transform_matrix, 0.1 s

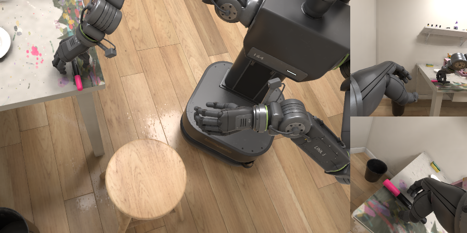R 458 -524 761, -3 -2 -100, 74 -67 -1, 46, tips 12 13 104, 18 73 104, 3 72 104, -10 66 102, -23 76 91. L 457 -146 890, -16 -81 -57, -84 41 -35, 32, tips 13 -17 104, 18 -62 105, 3 -62 105, -11 -62 102, -24 -64 92. Camera 818 -153 1537, -43 -6 -90, -44 89 15
right matrix: 0.666 0.745 -0.029 0.458 0.745 -0.667 -0.023 -0.524 -0.036 -0.006 -0.999 0.761; gripper: 0.046; thumb: 0.012 0.013 0.104; index: 0.018 0.073 0.104; middle: 0.003 0.072 0.104; ring: -0.010 0.066 0.102; little: -0.023 0.076 0.091
left matrix: -0.515 -0.842 -0.159 0.457 -0.425 0.412 -0.806 -0.146 0.744 -0.347 -0.570 0.890; gripper: 0.032; thumb: 0.013 -0.017 0.104; index: 0.018 -0.062 0.105; middle: 0.003 -0.062 0.105; ring: -0.011 -0.062 0.102; little: -0.024 -0.064 0.092

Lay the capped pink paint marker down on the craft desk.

right matrix: 0.666 0.745 -0.029 0.458 0.745 -0.667 -0.022 -0.524 -0.036 -0.007 -0.999 0.761; gripper: 0.031; thumb: 0.014 0.028 0.101; index: 0.018 0.063 0.104; middle: 0.003 0.069 0.105; ring: -0.010 0.067 0.102; little: -0.023 0.070 0.091
left matrix: -0.515 -0.842 -0.159 0.457 -0.426 0.412 -0.806 -0.146 0.744 -0.347 -0.571 0.890; gripper: 0.033; middle: 0.003 -0.063 0.105; ring: -0.011 -0.063 0.102
